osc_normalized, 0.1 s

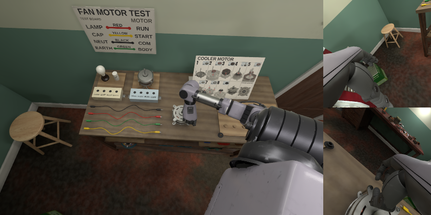R 219 -412 99, 0 0 -100, -60 80 0, 8, tips 15 30 108, 22 63 109, 5 43 74, -11 40 66, -27 37 59. L 265 414 197, 0 0 -100, -99 -14 0, 96, tips 15 12 123, 26 -105 124, 5 -106 125, -16 -106 122, -40 -102 103. Base. Head -57 65. Camera 193 -51 953, 23 -35 -91, -84 -54 0

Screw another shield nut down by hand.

[0.001, 0.000, -0.034, 0.000, 0.000, 0.000, 0.84, 0.000, 0.000, 0.000, 0.000, 0.000, 0.000, 0.000, 0.000, 0.000, 0.000, 0.000, 0.000, 0.000, 0.000, 0.000, 0.000, 0.000, 0.000, 0.000, 0.000, 0.000, -1.00, 0.000, 0.000, 0.000, 0.000, 0.000, 0.000, 0.000, 0.000, 0.000, 0.000, 0.000, 0.000, 0.000, 0.000, 0.000, 0.000, 0.000, 0.000, 0.000, 0.000]
